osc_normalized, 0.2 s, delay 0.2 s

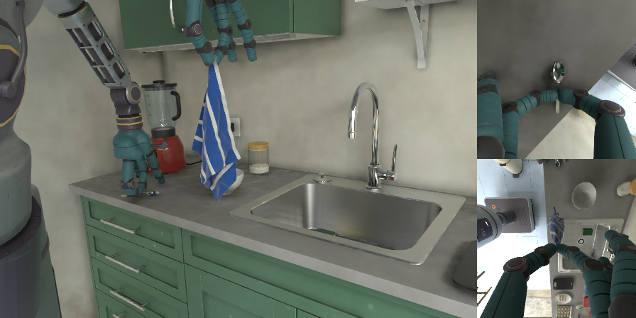R 702 58 1366, 1 0 -100, 100 -1 1, 0, tips 0 -14 232, 37 125 232, 0 12 236, -37 124 232. L 691 432 915, 3 1 -100, -84 -54 -3, 0, tips 0 17 207, 37 -147 221, 0 -9 209, -37 -149 219. Camera -82 -665 1332, 75 62 -23, 63 -78 -4

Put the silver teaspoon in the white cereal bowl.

[-0.013, -0.058, -0.002, 0.000, 0.000, 0.000, 1.00, 0.000, 0.000, 0.000, 0.000, 0.000, 0.000, 0.000, 0.000, 0.000, 0.000, 0.000, 0.000, 0.004, 0.002, 0.045, 0.001, 0.006, -0.006, 1.00, 0.000, -0.006, 0.003, 0.000, -0.008, -0.006, 0.000, 0.000, 0.000, 0.000, 0.010, 0.004]
